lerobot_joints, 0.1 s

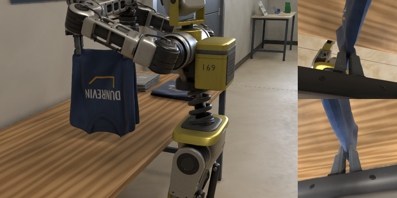R joints 108 5 -88 52 -76 104 -129, 525 -28 1190, -3 0 -100, 3 100 0, 8. L joints 112 12 -79 108 -67 97 99, 298 -21 1190, 4 0 -100, -2 -100 0, 7. Torso joints 485. Base. Camera -386 1328 1457, 38 -88 -29, -92 -40 -1
{"right_j1.pos": 107.5, "right_j2.pos": 4.8, "right_j3.pos": -88.3, "right_j4.pos": 52.2, "right_j5.pos": -76.2, "right_j6.pos": 104.2, "right_j7.pos": -128.9, "right_grip.pos": 8, "left_j1.pos": 112.2, "left_j2.pos": 11.5, "left_j3.pos": -79.0, "left_j4.pos": 108.2, "left_j5.pos": -66.8, "left_j6.pos": 97.4, "left_j7.pos": 98.7, "left_grip.pos": 7, "t1.pos": 485.5, "forward.pos": 0.0, "left.pos": 0.0, "turn_left.pos": 0.0}

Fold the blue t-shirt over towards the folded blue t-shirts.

{"right_j1.pos": 107.5, "right_j2.pos": 4.8, "right_j3.pos": -88.3, "right_j4.pos": 52.2, "right_j5.pos": -76.2, "right_j6.pos": 104.2, "right_j7.pos": -128.9, "right_grip.pos": 7, "left_j1.pos": 112.3, "left_j2.pos": 11.5, "left_j3.pos": -79.0, "left_j4.pos": 108.2, "left_j5.pos": -66.8, "left_j6.pos": 97.5, "left_j7.pos": 98.7, "left_grip.pos": 4, "t1.pos": 485.5, "forward.pos": -0.1, "left.pos": 0.0, "turn_left.pos": 0.0}
